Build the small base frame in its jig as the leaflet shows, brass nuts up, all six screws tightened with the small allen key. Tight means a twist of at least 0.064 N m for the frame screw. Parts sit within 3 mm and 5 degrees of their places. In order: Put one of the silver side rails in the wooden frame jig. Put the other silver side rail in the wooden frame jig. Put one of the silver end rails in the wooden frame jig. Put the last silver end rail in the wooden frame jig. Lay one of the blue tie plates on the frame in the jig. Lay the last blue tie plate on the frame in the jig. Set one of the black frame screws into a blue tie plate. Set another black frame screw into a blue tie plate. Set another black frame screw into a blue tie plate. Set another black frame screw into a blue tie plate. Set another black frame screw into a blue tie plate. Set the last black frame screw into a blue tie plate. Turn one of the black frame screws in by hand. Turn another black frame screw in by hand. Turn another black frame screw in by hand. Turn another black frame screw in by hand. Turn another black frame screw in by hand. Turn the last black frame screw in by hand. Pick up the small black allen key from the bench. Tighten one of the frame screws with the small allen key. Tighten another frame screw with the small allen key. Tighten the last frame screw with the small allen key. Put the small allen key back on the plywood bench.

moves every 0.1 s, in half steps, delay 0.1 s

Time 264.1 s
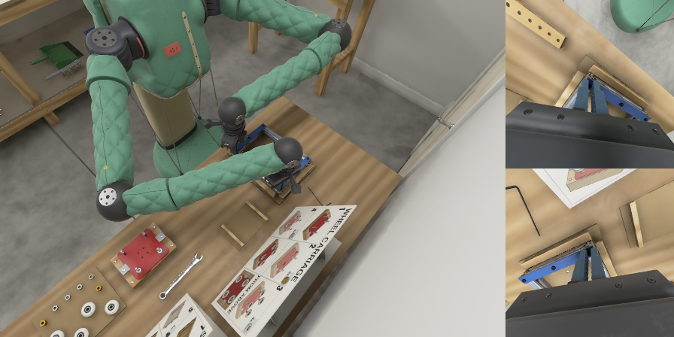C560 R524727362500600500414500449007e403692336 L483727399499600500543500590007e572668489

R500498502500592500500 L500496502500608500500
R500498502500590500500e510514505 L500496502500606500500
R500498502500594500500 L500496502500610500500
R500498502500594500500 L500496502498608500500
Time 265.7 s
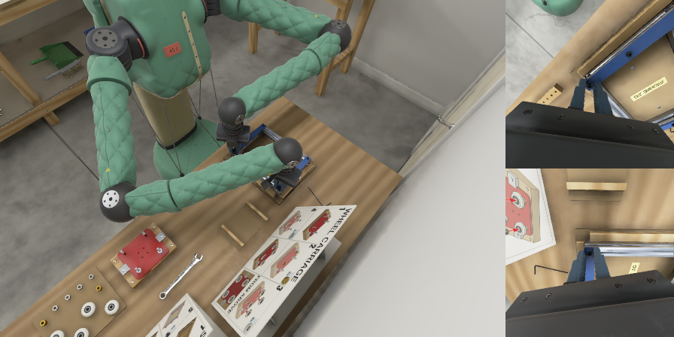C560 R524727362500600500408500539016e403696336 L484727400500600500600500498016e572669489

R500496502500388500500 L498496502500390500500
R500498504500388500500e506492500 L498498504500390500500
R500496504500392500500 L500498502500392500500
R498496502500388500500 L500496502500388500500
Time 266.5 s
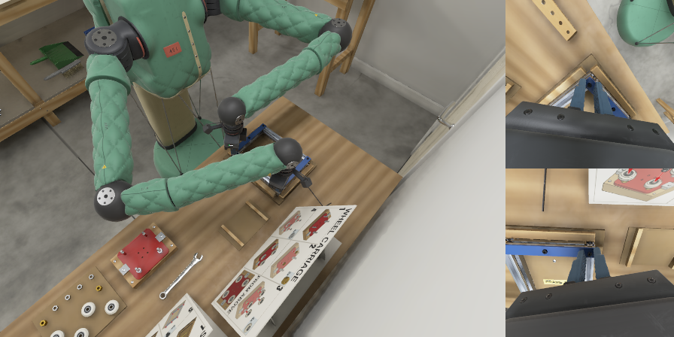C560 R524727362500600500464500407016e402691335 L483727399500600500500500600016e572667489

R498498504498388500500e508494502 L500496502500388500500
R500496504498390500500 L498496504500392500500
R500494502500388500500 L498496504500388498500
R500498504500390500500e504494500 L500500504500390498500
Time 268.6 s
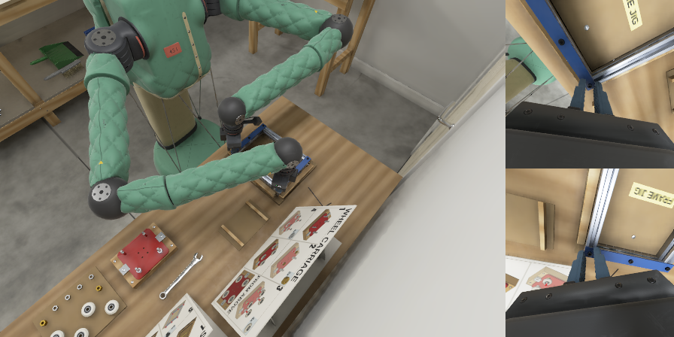C560 R524727362500600500528500596012e401684334 L483727399500600500509500400009e572663489

hold
L500496504
hold
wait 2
R500496502500544500500 L500496502500544500500
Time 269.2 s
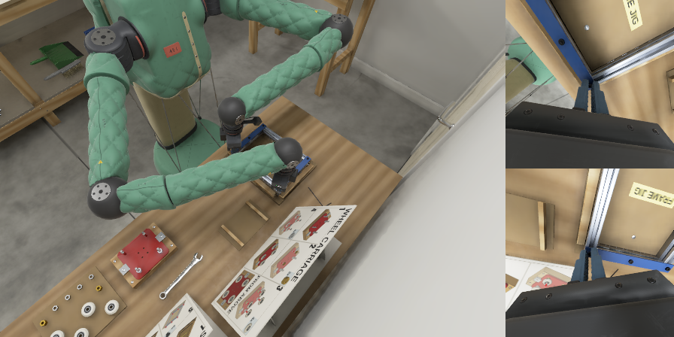C560 R524727362500600500528500596007e401683334 L483727399500600500508500400008e572663489

R500496502500590500500 L500496502500590500500
R500496502500610500500e510512503 L500496502500610500500
R500496502500612500500 L500496502498612500500
R500496502500612500500 L500496502498610500500
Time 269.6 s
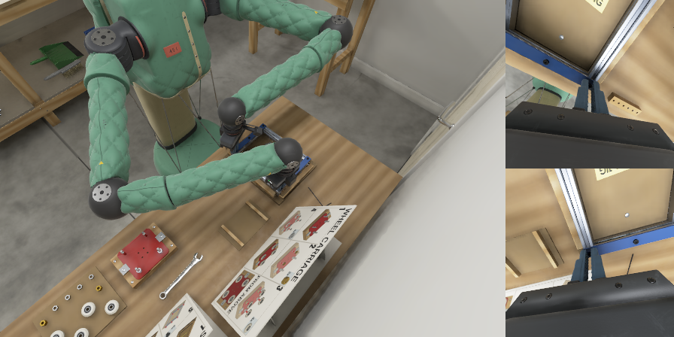C560 R524727362500600500578500563007e402684334 L483727399500600501450500413008e572664489

R500496502500612500500e510510503 L500496502498612500500
R500496502500610500500 L500496502500612500500
R500496502498612500500 L500496502500612500500
R500496502498612500500 L500498502500612500500e498506496
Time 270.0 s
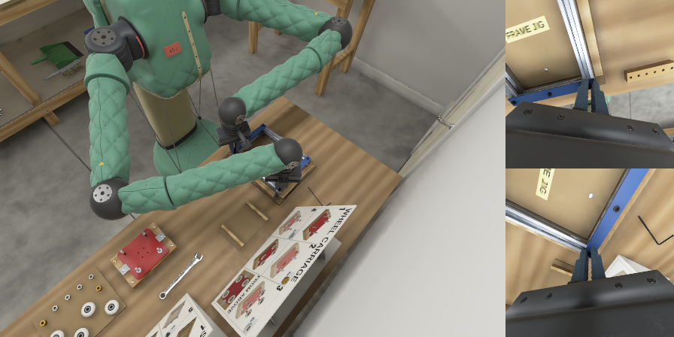C560 R524727362500600500599500487007e402686335 L483727399500600500403500476008e572666489

R500496504500612500500 L500498504498612500500
R500496502500612500500e508514504 L500496504498610500500
R500496502500612500500 L500496502498612500500
R500496502500612500500e510510503 L500496502500612500500
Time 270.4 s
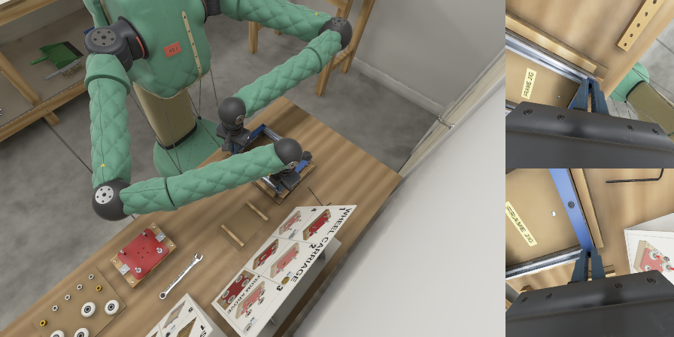C560 R524727362500600500558500419007e402688335 L483727399500600500416500554008e572666489

R500496502500608500500 L500496502500610500500
R500496502498608500500 L500498502500610500500
R500496502498612500500 L500498502500610500500e498506496
R500496502500612500500 L500496502498612500500
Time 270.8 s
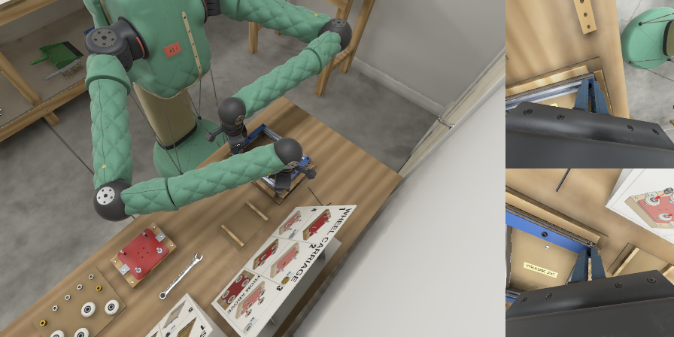C560 R524727362500600500482500402007e402690335 L483727399500600500481500598008e572667489

R500496502500610498500e508512504 L500496502498610500500
R500496504500610500500 L500498504500610500500
R500496502500612500500 L500496502500610498500
R500496502500610500500 L500496502500610500500
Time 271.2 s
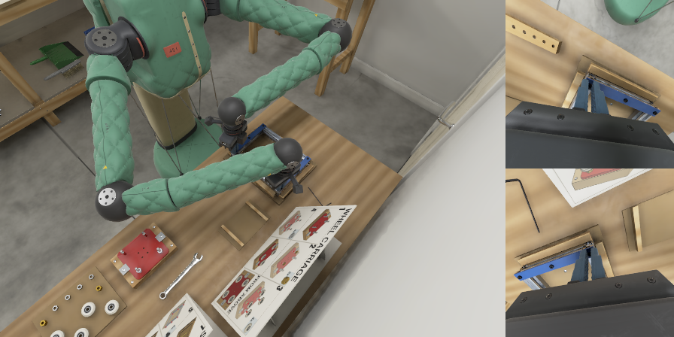C560 R524727362500600500417500445007e402692336 L483727399500600500558500582008e572668489

R500496502500610498500e508512504 L500496502500610500500e502506496
R500496502500610500500 L500496502500610500500
R500496502500608500500 L500496502498608500500
R500496504498608500500 L500498502500608500500
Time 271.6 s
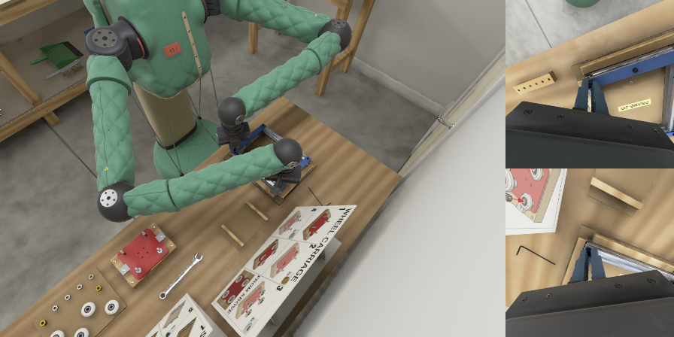C560 R524728362500600501402500522007e403694336 L483727399500600500599500515008e572668489

R500496504498602500500 L500496502500602500500
R500496502500566500500e506510504 L500496502500566500500
R500496502500526500509 L500496502498526500509
hold
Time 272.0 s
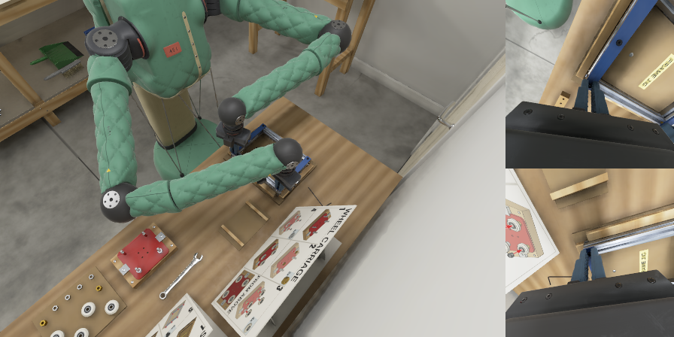C560 R524728362500600500431500573007e403697337 L483727399499600501591501458008e572669489

hold
hold
R500496504500492500500 L498498504500492498500
R500496504500456500500 L498498504500456500500e500500500
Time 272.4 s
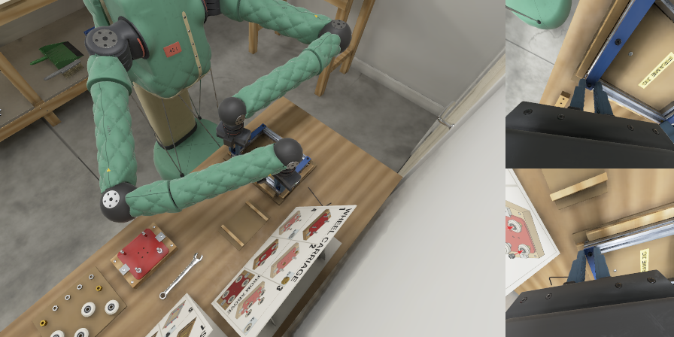C560 R524727362500600500431500572016e403697337 L484727399500600500591500458017e572669489

R500496504500414498500e504494500 L498496504500416500500
R498496504500392500500 L500496502500392500500
R498494502500390500500 L500496502500390500500
R498500504500390500500 L500500504500388500500
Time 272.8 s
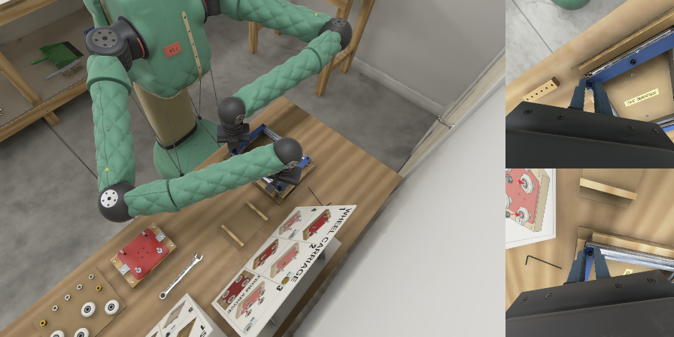C560 R524727362500600500402500519016e403695336 L483727399500600500598500518017e572666489

R500498502500392500500e506490500 L500498502500392500500
R500496502498390500500 L498498502500390500500
R500494502498388500500 L500498504500388500500
R498496504500388500500 L500496504500388500500
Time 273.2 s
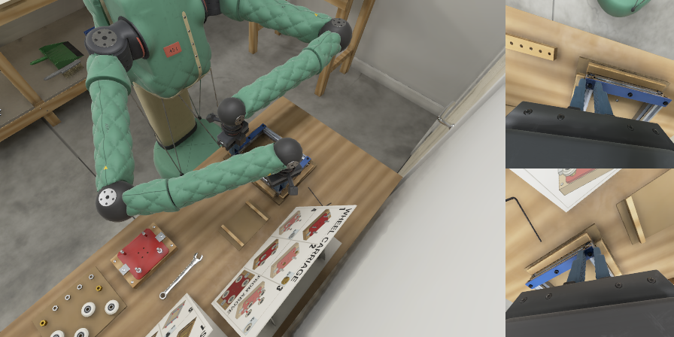C560 R524727362500600500418500443016e402692336 L483728399500600500556500583017e572667488

R500496502500390500500e506490500 L500496502500390500500
R500498502500388500500 L498496502498388500500
R500496502500392500500 L498496502498392500500
R500498504500388500500 L500498504500388500500e500500500
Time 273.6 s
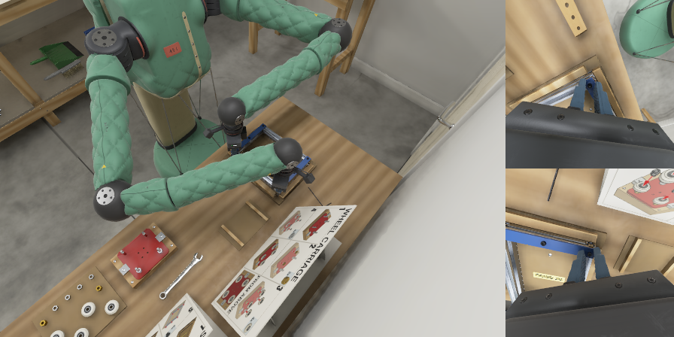C560 R524728362500600500484500401016e402690335 L483727399500600500479500598017e572667489

R500496504500390500500e510492501 L500498504500390500500
R498496504500388500500 L500496502500388500500
R498496502498390500500 L498496502500390500500
R500498502498392500500 L498498502500392500500
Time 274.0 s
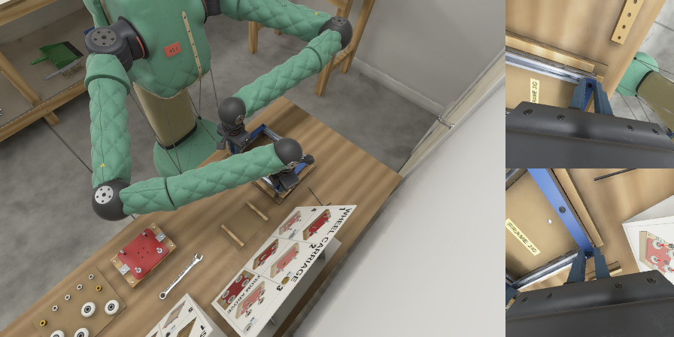C560 R524727362500600500560500420016e402688335 L484727399500600500415500552017e572666489

R500496502500390500500e510492501 L500498502500390500500
R500496504500390500500 L500496502500390500500
R500496504500390500500 L500496504500390500500
R500498504500390500500 L498496504500390500500
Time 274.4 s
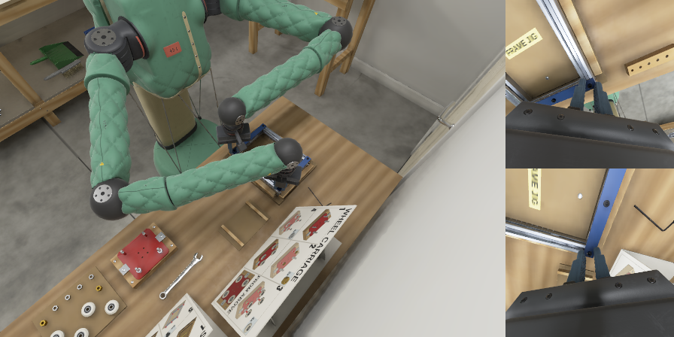C560 R524727362500600500599500489016e402686335 L483727399500600500403500474017e572666489

R500496502500392500500e508496502 L500498502500392500500
R500496502500390500500 L500498502500390498500
R500496502500390498500 L500498502500390498500
R498496504500390498500e506500502 L498496502500390500500e498500498
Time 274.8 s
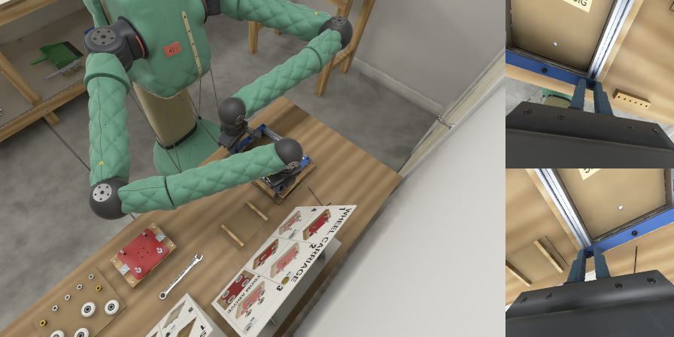C560 R524727362500600500577500563016e402685334 L484728399500600500451500413017e572665489

R498496504500396500500 L498496502500396500500
R500496504498436500500 L500496504500436500500
R500498502500474500500 L500498504500474500500
R500496502500496500500
